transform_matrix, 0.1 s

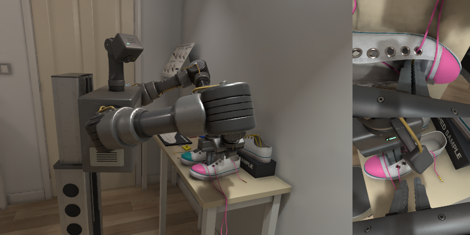R 489 -82 139, 10 61 -78, 97 11 21, 12. L 456 16 55, 0 0 -100, -96 -29 -1, 3. Base. Camera 228 -906 507, 7 97 -25, 100 -6 4
right matrix: -0.210 0.973 0.099 0.489 0.782 0.106 0.614 -0.082 0.587 0.207 -0.783 0.139; gripper: 0.012
left matrix: 0.288 -0.958 0.005 0.456 -0.958 -0.288 0.003 0.016 -0.001 -0.005 -1.000 0.055; gripper: 0.003
base: 0.000 0.000 0.000

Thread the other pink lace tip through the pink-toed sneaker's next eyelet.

right matrix: -0.210 0.973 0.099 0.489 0.782 0.107 0.614 -0.082 0.586 0.207 -0.783 0.139
left matrix: 0.289 -0.957 0.004 0.455 -0.957 -0.289 0.002 0.017 0.000 -0.005 -1.000 0.055; gripper: 0.006
